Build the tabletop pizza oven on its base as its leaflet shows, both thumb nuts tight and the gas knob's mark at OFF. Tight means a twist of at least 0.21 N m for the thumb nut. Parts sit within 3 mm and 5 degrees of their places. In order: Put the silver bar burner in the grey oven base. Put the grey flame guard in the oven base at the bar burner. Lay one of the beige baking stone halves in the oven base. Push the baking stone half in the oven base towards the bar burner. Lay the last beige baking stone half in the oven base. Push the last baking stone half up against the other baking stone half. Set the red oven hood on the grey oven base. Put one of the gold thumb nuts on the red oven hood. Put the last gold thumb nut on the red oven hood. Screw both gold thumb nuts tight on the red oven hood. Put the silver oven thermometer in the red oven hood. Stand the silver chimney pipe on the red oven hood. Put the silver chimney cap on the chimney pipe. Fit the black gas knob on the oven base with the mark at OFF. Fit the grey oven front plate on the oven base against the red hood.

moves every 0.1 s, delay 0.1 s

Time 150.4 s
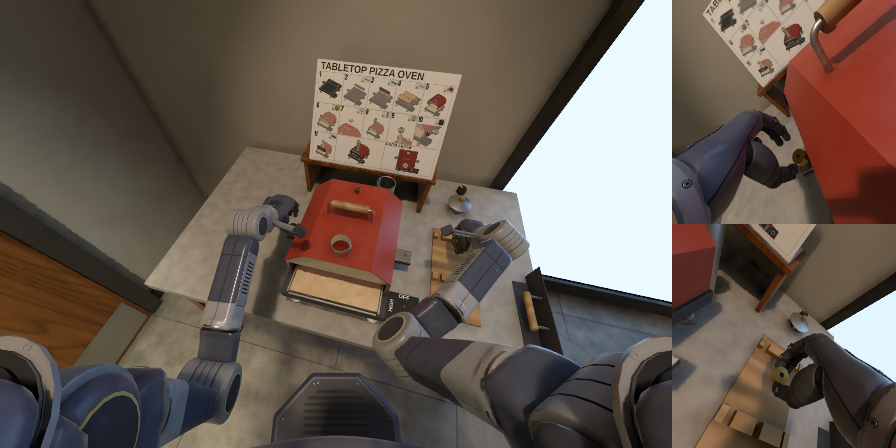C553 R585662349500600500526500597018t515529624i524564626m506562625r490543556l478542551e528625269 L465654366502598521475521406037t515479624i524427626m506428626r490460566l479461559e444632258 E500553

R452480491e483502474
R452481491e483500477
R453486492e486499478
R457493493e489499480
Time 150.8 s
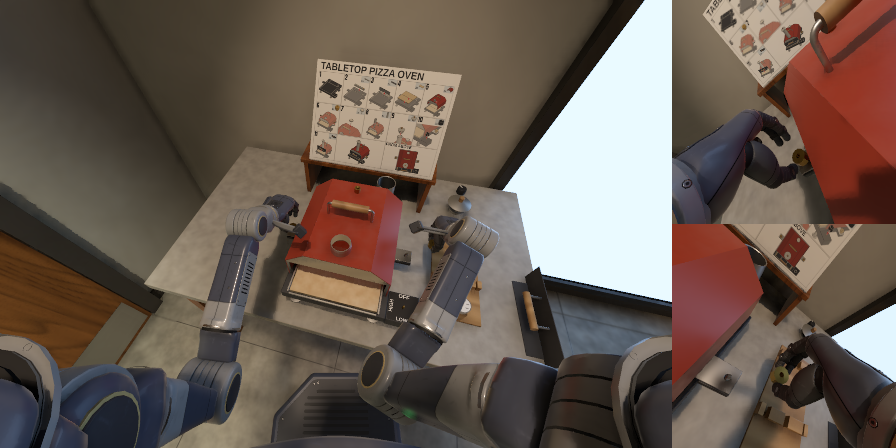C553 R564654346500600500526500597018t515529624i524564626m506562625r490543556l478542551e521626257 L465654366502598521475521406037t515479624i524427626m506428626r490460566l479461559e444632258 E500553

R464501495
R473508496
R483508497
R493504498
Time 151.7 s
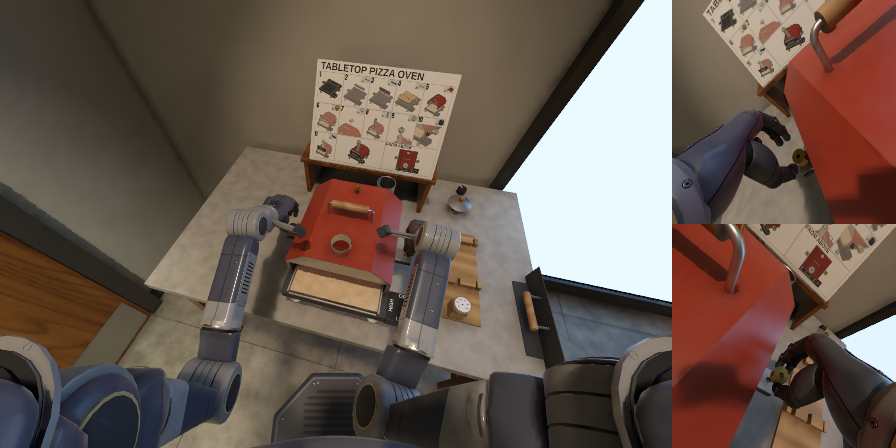C553 R551657344500600499525501597018t515529624i524564626m506562625r490543556l478542551e520627250 L465654367502598521475521406037t515479624i524427626m506428626r490460566l479461559e444632258 E500553

R502503497
R501503497
R500504498
R500505498
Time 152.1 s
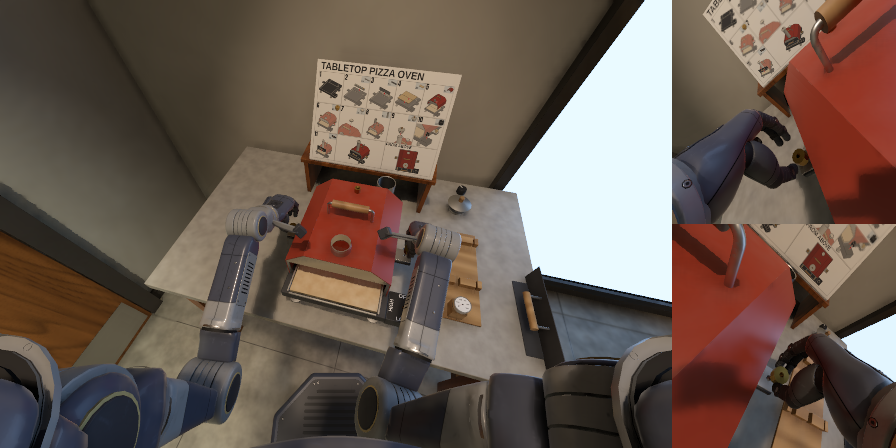C553 R552658344500600499525501597018t515529624i524564626m506562625r490543556l478542551e521627248 L465654366502598521475521406037t515479624i524427626m506428626r490460566l479461559e444632258 E500553

R500505499
R500505499
R500505498
R500506498
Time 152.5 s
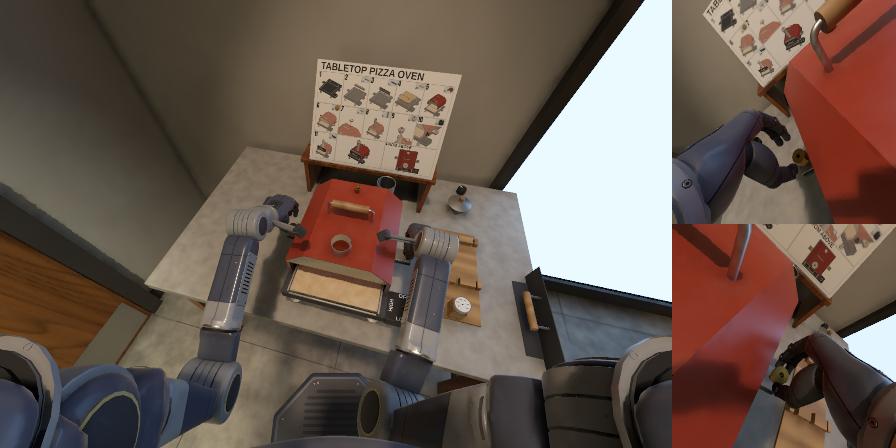C553 R552660344500600500525500597018t515530624i524564625m506562624r490543556l478542551e522628247 L465654367502598521475521406037t515479624i524427626m506428626r490460566l479461559e444632259 E500553

R500499499
Rt505529489i496480493m500488496
R500497498
hold
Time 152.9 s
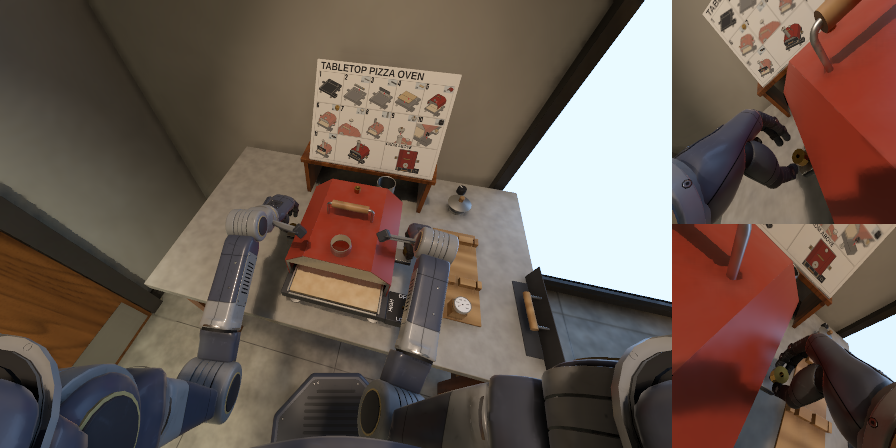C553 R551660344500600499525501597018t516530624i524565626m506562625r490543556l478542551e522628247 L465654366502598521475521406037t515479624i524427626m506428626r490460566l479461559e444632258 E500553

hold
hold
R500493498t502528488m500488494
R501488497
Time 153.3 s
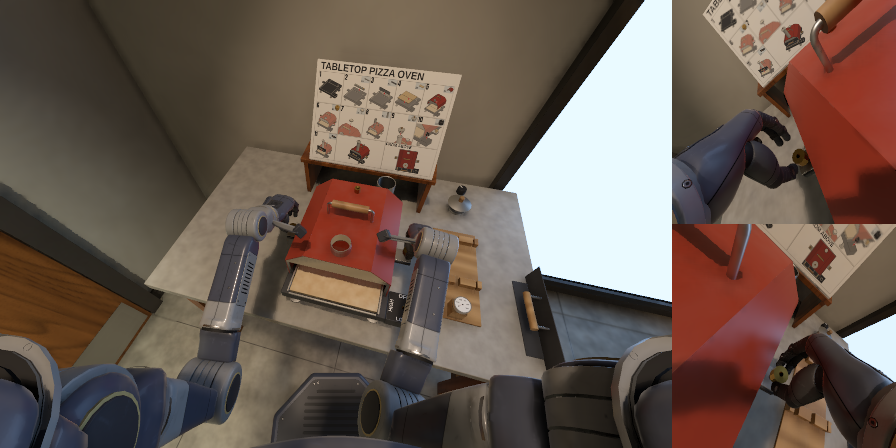C553 R552659343500600499525501597018t517530624i523565626m506562625r490543556l478542551e521627248 L465654366502598521475521406037t515479624i524427626m506428626r490460566l479461559e444632258 E500553

R501491498
R500497499
hold
hold
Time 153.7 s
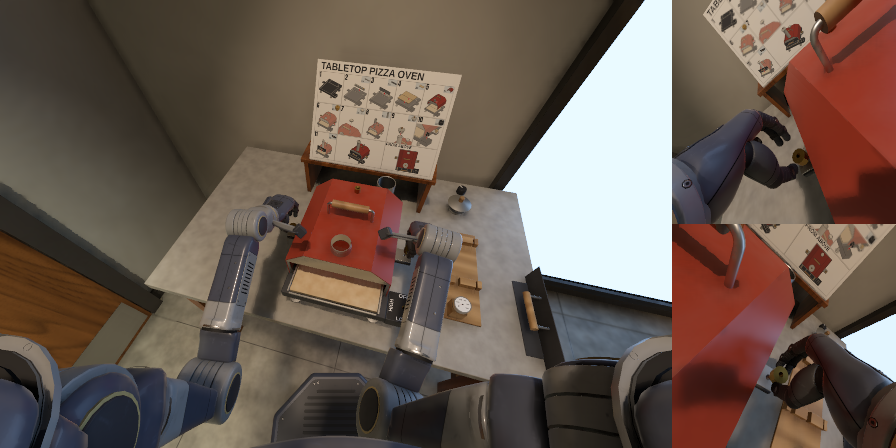C553 R552657343500600499525501597018t517529624i523564626m507561625r490543556l478542551e521627249 L465654366502598521475521406037t515479624i524427626m506428626r490460566l479461559e444632258 E500553

R500500500
R499502501
R499504501t501529489m499489496
R499505500
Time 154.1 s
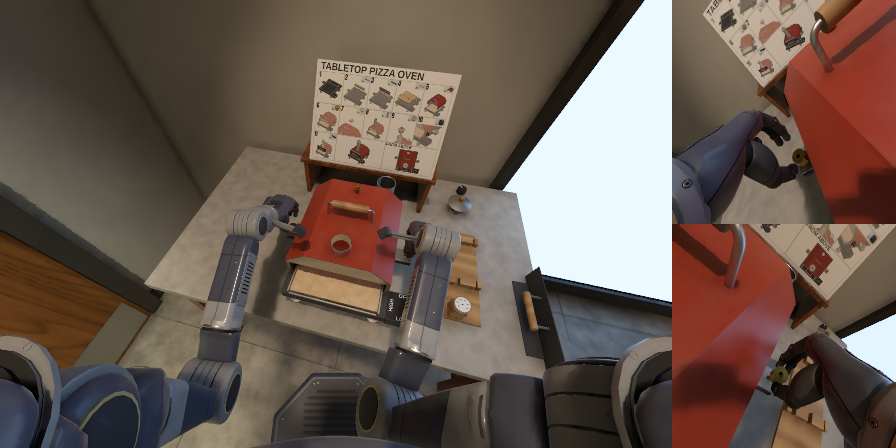C553 R551658344500600499525501597018t516529624i523564626m506561625r490543556l478542551e521627249 L465654367502598521475521406037t515479624i524427626m506428626r490460566l479461559e444632258 E500553

R500505498
R500504498
R500504499501500500500
R500505499
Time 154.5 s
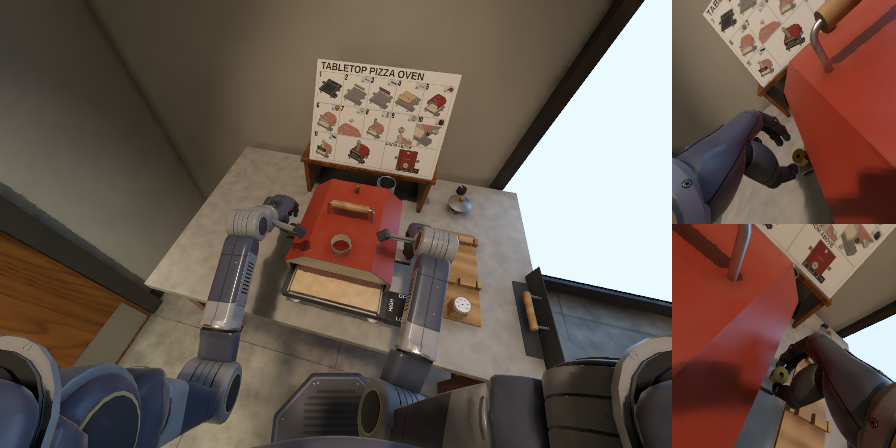C553 R551661344500600500525500597018t515529624i523564626m506562625r490543556l478542551e522628248 L465654367502598521475521406037t515479624i524427626m506428626r490460566l479461559e444632259 E500553

R500506499
hold
R500500498
hold
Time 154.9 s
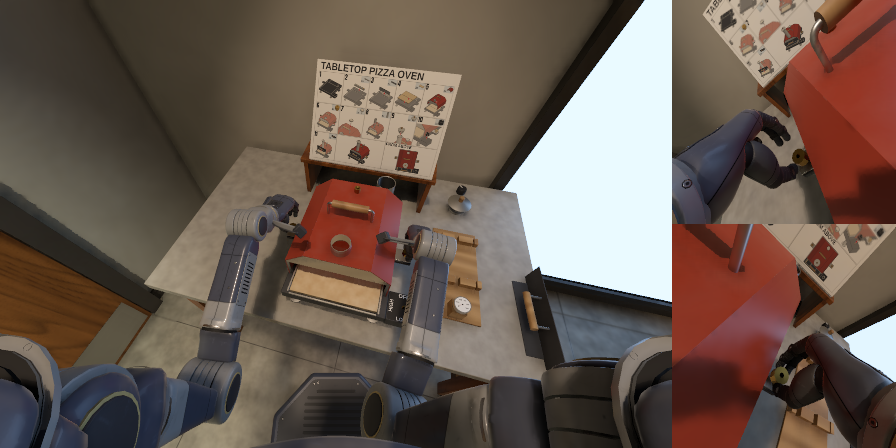C553 R551662344500600500525500597018t514529624i523564626m506562625r490543556l478542551e523628247 L465654366502598521475521406037t515479624i524427626m506428626r490460566l479461559e444632258 E500553

hold
Rt502517495i499489496m500493497 Lt500501500i500499500m500499500
Rt500502500i500499500m500499500
Rt500499500i500501500m500501500
Rt500498500i499503500m500503500
Rt500497500i499503500m500503500
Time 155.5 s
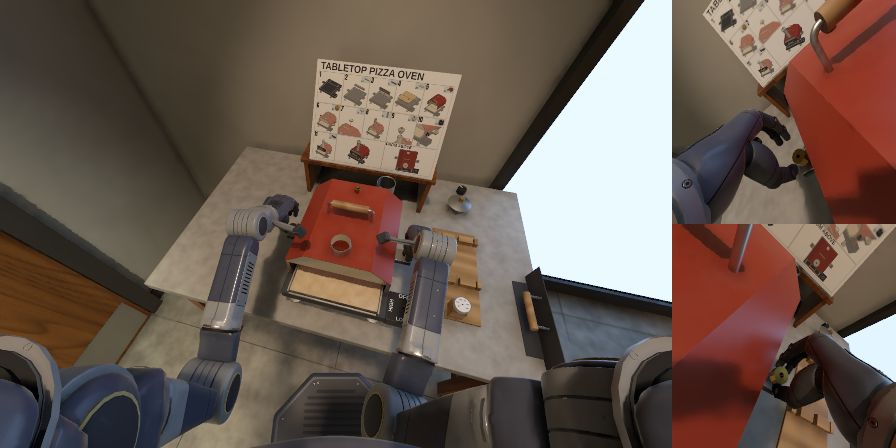C553 R552662344500600500525500597023t514527624i524567626m506564626r490543556l478542551e523628247 L465654366502598521475521406038t515480624i524426626m506427626r490460566l479461559e444632258 E500553

R500500499t500494500i499506500m500508500r500499502l500499501
Rt500493500i500507499m500511499r500498504l500499503
Ri501505499m500508499r500499503
Rt501498500i501502500m501503500r500499506l501499505
